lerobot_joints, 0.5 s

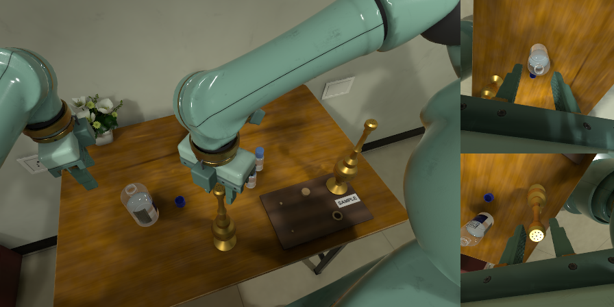R joints 146 -11 -111 89 156 -80 160, 407 114 251, 0 0 -100, -80 -60 0, 36. L joints 103 56 -67 98 148 -144 -170, 534 329 263, 0 0 -100, 100 3 0, 44. Torso joints 189. Camera 169 181 678, 57 -22 -79, -38 -92 -2
{"right_j1.pos": 145.5, "right_j2.pos": -11.0, "right_j3.pos": -111.0, "right_j4.pos": 89.3, "right_j5.pos": 156.0, "right_j6.pos": -80.0, "right_j7.pos": 159.8, "right_grip.pos": 32, "left_j1.pos": 103.4, "left_j2.pos": 56.2, "left_j3.pos": -67.3, "left_j4.pos": 97.7, "left_j5.pos": 148.4, "left_j6.pos": -143.6, "left_j7.pos": -170.3, "left_grip.pos": 40, "t1.pos": 188.8}

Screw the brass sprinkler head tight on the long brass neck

{"right_j1.pos": 133.7, "right_j2.pos": -8.0, "right_j3.pos": -99.8, "right_j4.pos": 88.9, "right_j5.pos": 146.6, "right_j6.pos": -93.5, "right_j7.pos": 120.0, "right_grip.pos": 32, "left_j1.pos": 103.3, "left_j2.pos": 56.2, "left_j3.pos": -67.2, "left_j4.pos": 97.7, "left_j5.pos": 148.3, "left_j6.pos": -143.6, "left_j7.pos": -170.3, "left_grip.pos": 40, "t1.pos": 188.9}
